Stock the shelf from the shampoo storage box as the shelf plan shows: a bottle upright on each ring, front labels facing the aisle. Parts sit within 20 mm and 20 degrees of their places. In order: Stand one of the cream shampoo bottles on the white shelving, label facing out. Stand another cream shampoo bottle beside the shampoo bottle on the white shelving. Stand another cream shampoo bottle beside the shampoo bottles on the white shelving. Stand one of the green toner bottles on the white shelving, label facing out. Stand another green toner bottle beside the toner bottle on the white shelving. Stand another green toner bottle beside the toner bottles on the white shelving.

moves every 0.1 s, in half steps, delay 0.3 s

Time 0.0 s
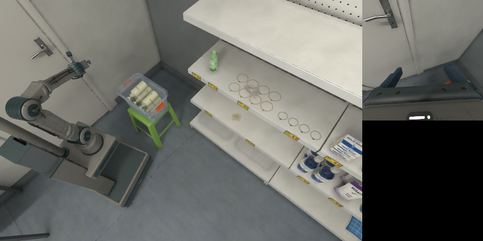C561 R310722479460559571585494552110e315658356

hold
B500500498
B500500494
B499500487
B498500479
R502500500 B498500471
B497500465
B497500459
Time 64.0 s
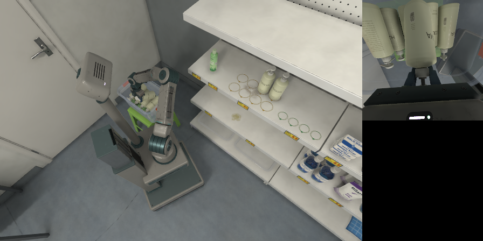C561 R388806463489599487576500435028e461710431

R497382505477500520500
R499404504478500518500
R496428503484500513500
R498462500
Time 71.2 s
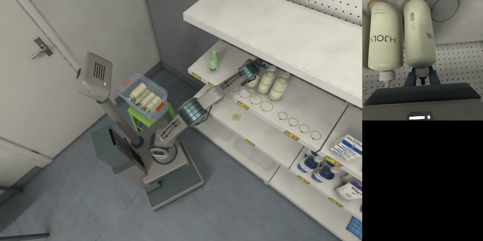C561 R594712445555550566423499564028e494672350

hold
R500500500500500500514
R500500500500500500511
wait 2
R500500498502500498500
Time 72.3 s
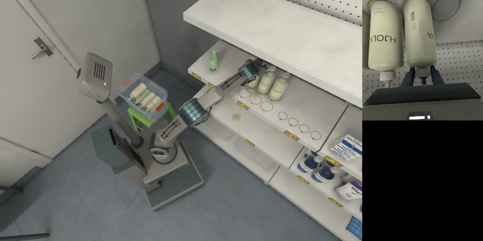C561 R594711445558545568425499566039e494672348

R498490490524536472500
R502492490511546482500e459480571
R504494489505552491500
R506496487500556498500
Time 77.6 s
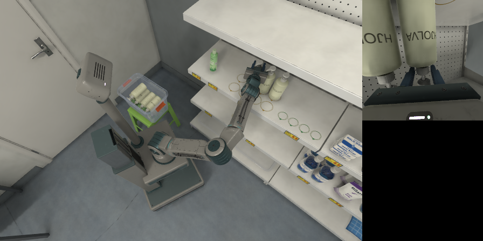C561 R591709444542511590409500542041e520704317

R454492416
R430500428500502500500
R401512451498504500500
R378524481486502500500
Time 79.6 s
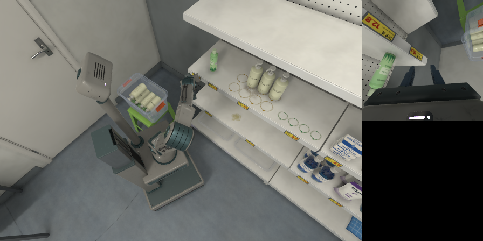C561 R491735450503565576407530478041e482669323

R381544541490444489500
R382544533490444485500
R385546526489444483500
R388544520489446481500
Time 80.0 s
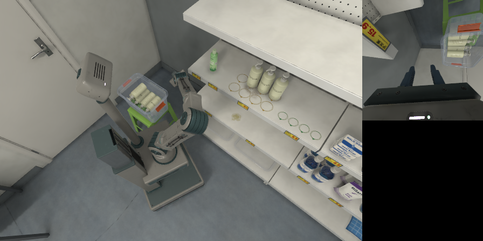C561 R466745462478571567426532441041e496673342

R391544515489448479500
R392546511490448475500
R390544507490448473500
R390544507489452469500
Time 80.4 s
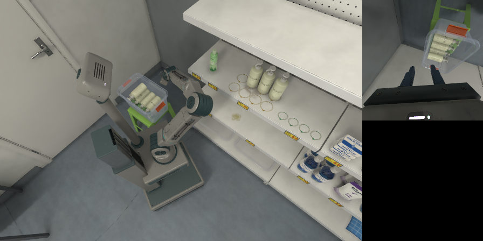C561 R442755468464579549458533415041e501679366

R388544509491454467500
R386542510492454465500
R390540511494454464500e399530607
R390538511496456462500e390536598
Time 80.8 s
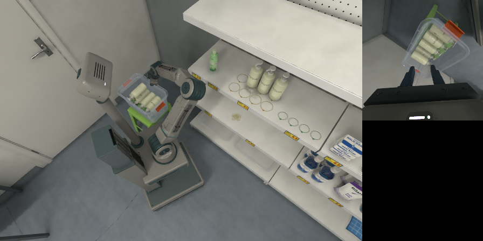C561 R420764470466589528498529404041e493683390

R393538513498458462500
R393536513502458461500
R395534514506458461500
R401530515508460462500
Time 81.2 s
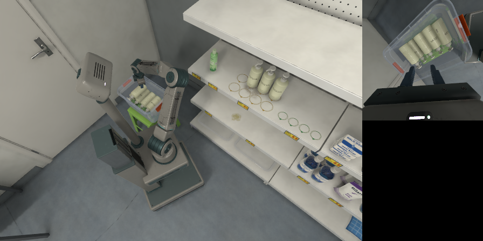C561 R397773473483597515535520408041e472688412

R409528516509462466500
R429520513508470472500
R449514508507478481500
R474506504
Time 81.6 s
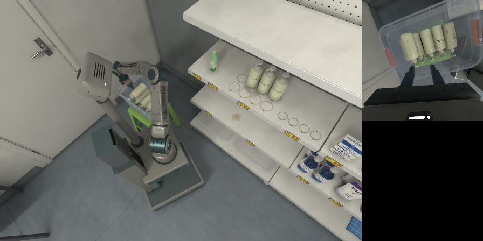C561 R374781477509598516567506426041e439699426

R492502503504496497500
R500500502
hold
R500504500498500502500
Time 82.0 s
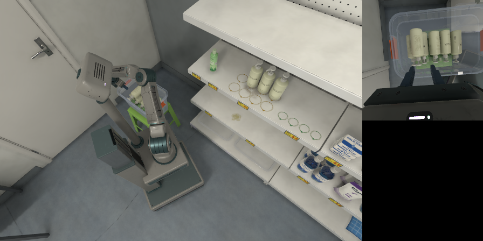C561 R365784478518596520576500435041e429702427

R499528504491500507500
R498558510482500515500e519550533
R497590519473500522500e528580548
R495608523468500527500e530602552
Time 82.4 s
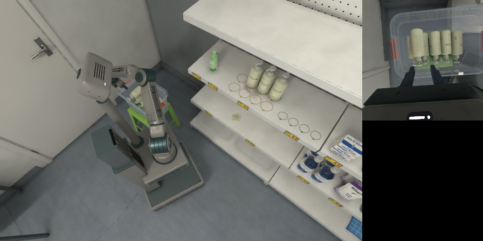C561 R365784478518596521576500435041e429703427

R494616523464502530500
R493610521466502530500
R497588517473500524500
R498564512480500517500
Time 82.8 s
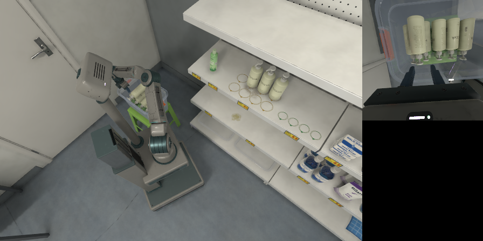C561 R364800482504600504576500435041e434717436

R499534506489500510500
hold
hold
hold
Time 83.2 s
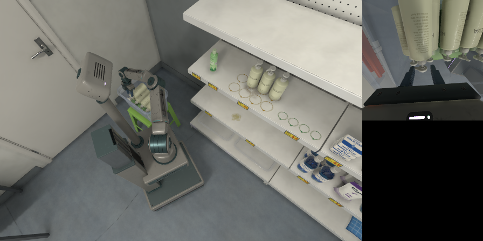C561 R363819485487598484576499435041e436737441

R498518498
R495536493
R493544491
R493540491
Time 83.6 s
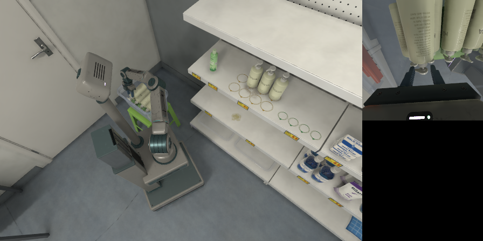C561 R363821486485597482576500435041e436739442

R493534493
R495530493
R497528494
R497526494e498522502
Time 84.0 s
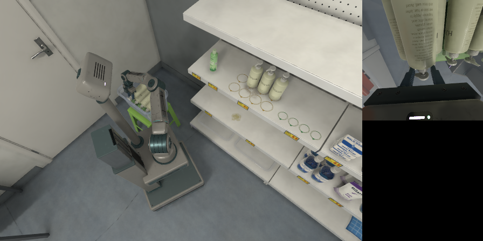C561 R362829484486597483576500435041e435743442

R498516498
hold
hold
R500500498500500500460
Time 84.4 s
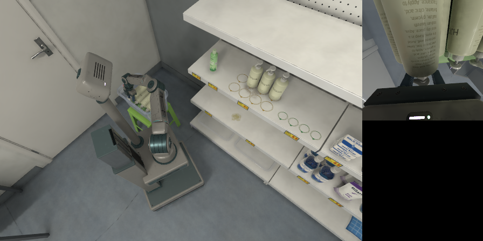C561 R361835483486597483576500435041e434747442

hold
hold
hold
R500496500
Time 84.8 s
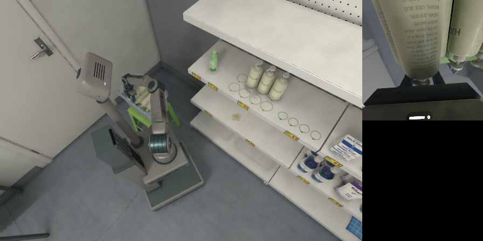C561 R361835483486597483576500435028e434747442

R502476500
R506452499
R508434499500500502500
R506428497
R510416498498500500500
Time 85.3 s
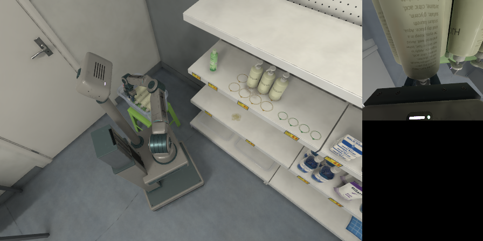C561 R361834483485597482576500435028e435747442

R514398498496500501500
R516386498494500503500e527448490
R515380496493500505500
R515378496491500507500
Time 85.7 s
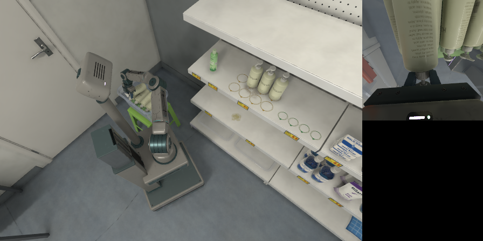C561 R362820483484597481576500435029e438738442

R514376496489500510500
R514376496488500512500
R514382496486500512500
R512402496487500510500e507484495
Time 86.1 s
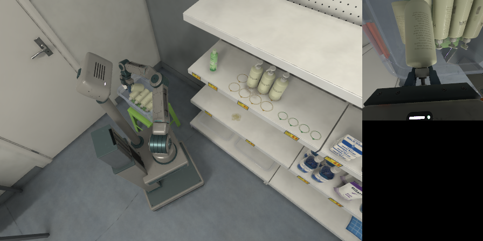C561 R365797482480595476576500435028e444728440

R508430497491500507500e504492497
R504464499495500505500
R502484500
hold
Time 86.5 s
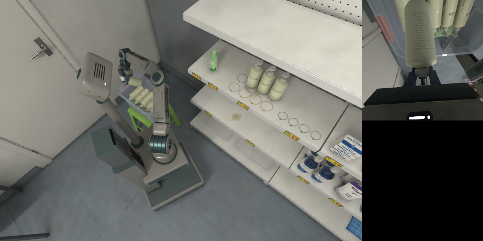C561 R368774481471590467576500435028e446721438

hold
hold
R502498500502500498500
R494490501510500496500
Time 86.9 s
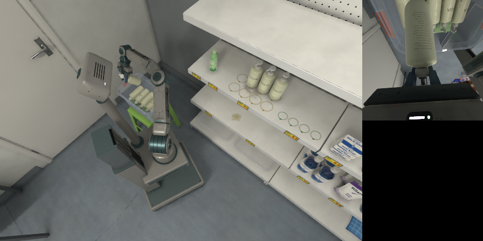C561 R368769480469588464576500435028e447721438

R483474505519502495500
R475446510532510495500
R476420516540520498500
R491396520542528508500
R509382521539536516500
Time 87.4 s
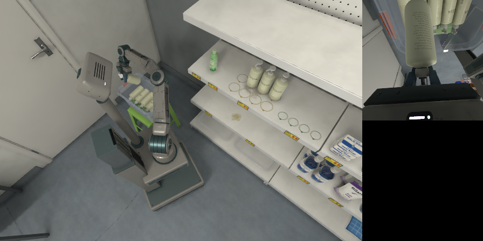C561 R367768481470590469576503435028e446719437

R531378519534542523500e579416437
R545378515530544526500e586422428
R558384511526546524500e578422415
R567390504523548521500e563418401
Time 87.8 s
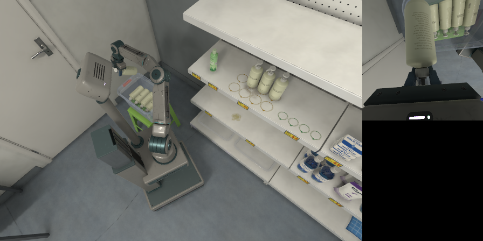C561 R364749485464593500562524425028e452701428

R572396497521552517500e545416388
R578404492518554513500e526416379
R579412488516554510500e505420374
R582416483515554506500
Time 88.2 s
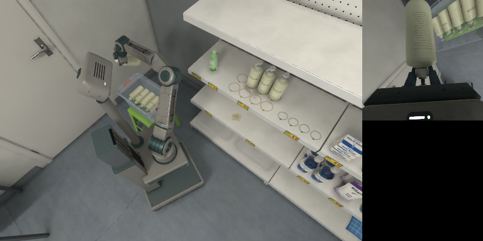C561 R375725487454583531529547417028e468686411

R584420481513556504500
R586424479511558504500
R587428476510558502500
R587432474510556500500
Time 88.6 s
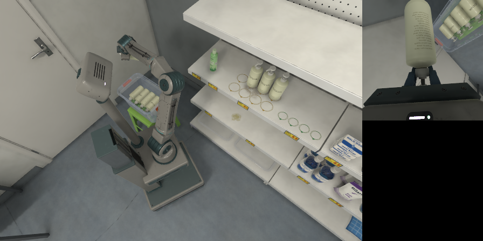C561 R391707485464574556492558419028e470669386

R585434473508554501500
R589434472508556501500
R594434467509558503500
R600436464509558503500
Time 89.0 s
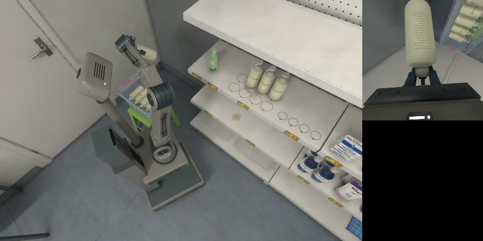C561 R409692479488569572459562433028e460660362

R610442463507558505500
R617446461507558505500
R627454458507556507500
R635464455509554509500
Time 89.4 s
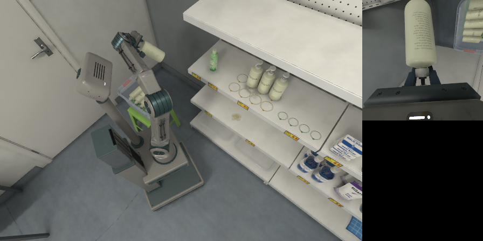C561 R427680473515565574435563458028e460659354

R641476456512552510500
R641488458512548512500
R639500460512542514500
R638512462515536516500e546516460
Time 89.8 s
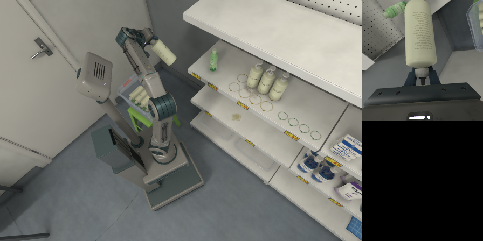C561 R451672464540563567420560491028e465660350

R636522465515532516500
R631532467517526516500
R627540472517522516500
R625546472519518515500
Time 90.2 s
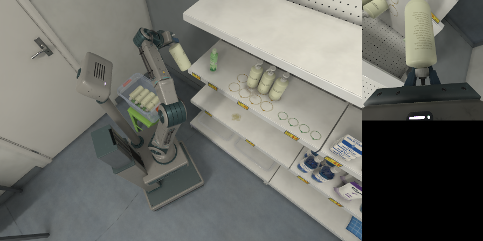C561 R479672456552562559416550521028e475663342

R620550475519516517500
R620552477521516517500
R622552477521516515500
R620552477522516513500
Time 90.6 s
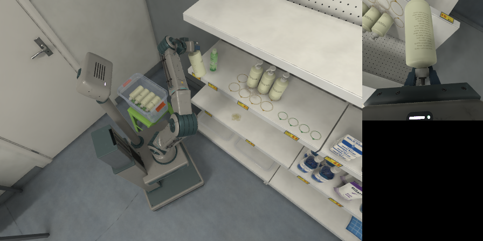C561 R506681451555560558416536541028e486669332

R620552477522516513500
R621552481522518513500
R618548488522522511500e534526495
R609540495518524509500e526516514
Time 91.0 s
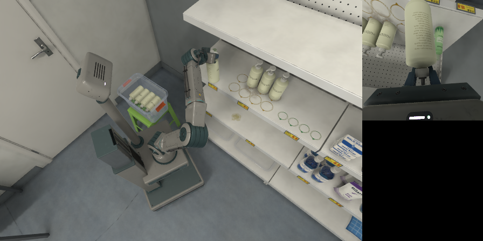C561 R531692446555556562419520555028e495676324

R596532507513528506500e518502538
R584526521509532503500
R576520533506536501500
R571516540502538502500
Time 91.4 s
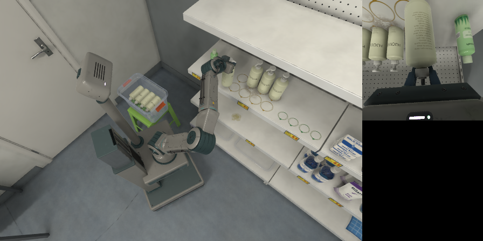C561 R555703443560551562427504568028e501681321

R563510539500534500500e519502594
R550506535500526500500
R537502527500518500500
R528500522
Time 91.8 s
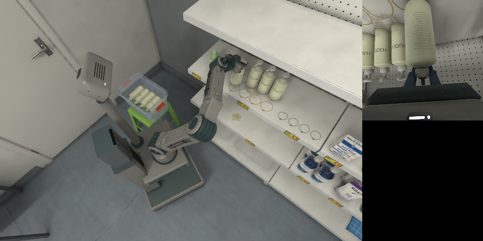C561 R572708448573549548445499584028e503679336

R519500517
hold
R500496502
hold
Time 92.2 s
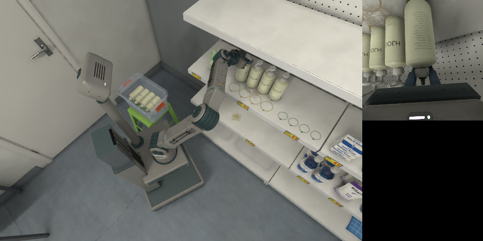C561 R581710454578549537457499590028e507682349

hold
hold
R498500500
R500504500
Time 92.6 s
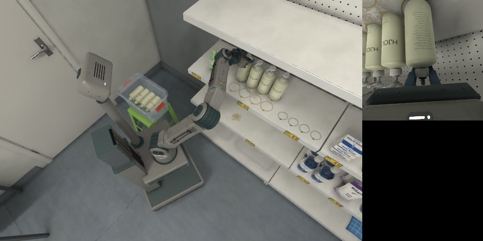C561 R582711455579549537457500590028e508683350

R500508500
R500508498
R498508498
R500498500
R500498500
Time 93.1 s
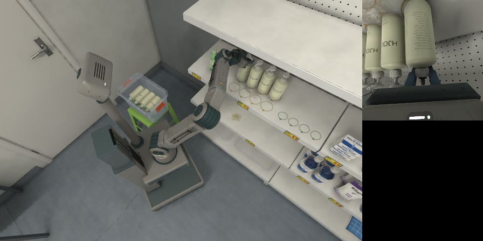C561 R582712455579549537457500590028e508683350

hold
hold
hold
hold
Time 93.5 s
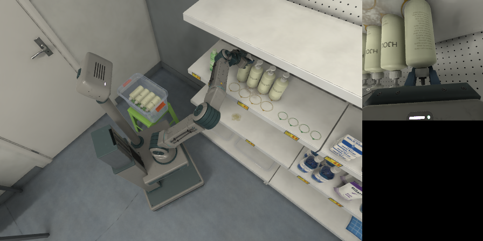C561 R582712455578549537457500590028e508683350

R500500498500500500515
R500500498500502502511
hold
hold
R500500500500500498500
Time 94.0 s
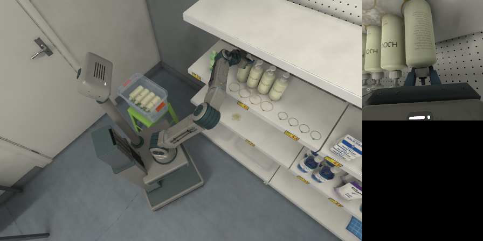C561 R582712455579549537457500590042e508683350

R498498500505496491500
R496494501509492480500
R495490497515488469500
R492490499520484462507e500502460
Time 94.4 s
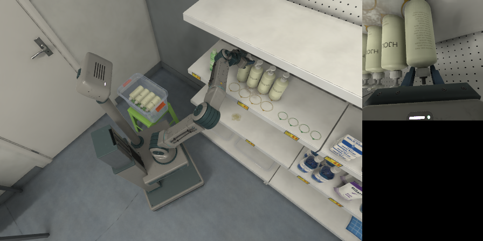C561 R582712455579549537458500591039e508683350

R490490502523474464500
R488490504523464468500
R488492504517458479500
R491496505509454491500
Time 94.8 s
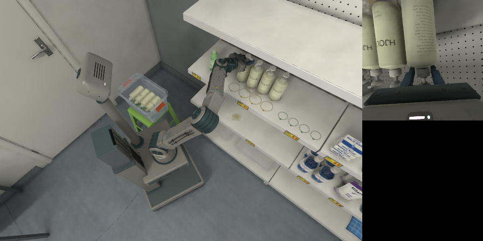C561 R581710455583522552447500585046e508683342

R493496505502460498500
R496496501500470500500
R496498501500482500500
R500498500500492500460
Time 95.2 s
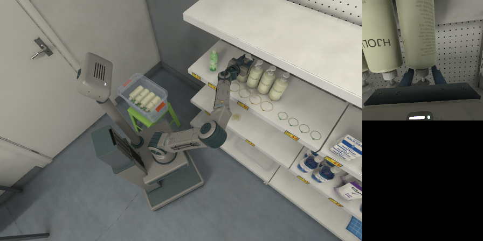C561 R579709456568511573427500568046e514690331

R500498502500498500460
R500498502500500500463
R500500500
R500498500502502500500
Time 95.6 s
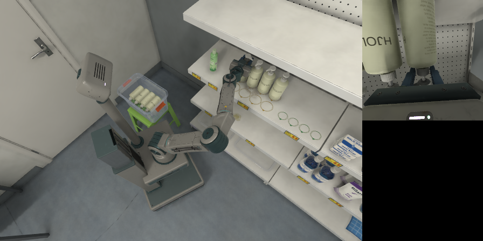C561 R579708456559511580420500560028e515694327

R502496500502508500500
R504492499500518500500
R504490497500530500500
R501492496500538500500
R503498493500542500500
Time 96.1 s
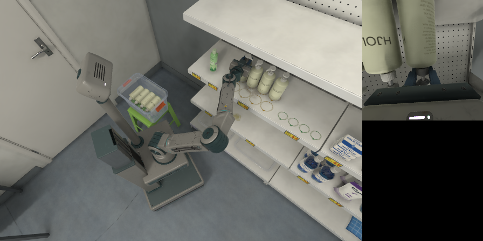C561 R579708456561511579421500561028e515693327

R505498493500544498500
R505496491500542498500
R503494491500540500500
R503496493502532500500
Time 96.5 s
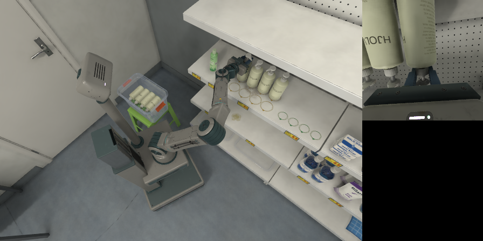C561 R580708456578511562438500578028e512688335

R501496496502524500500
R501496496500514500500
hold
hold
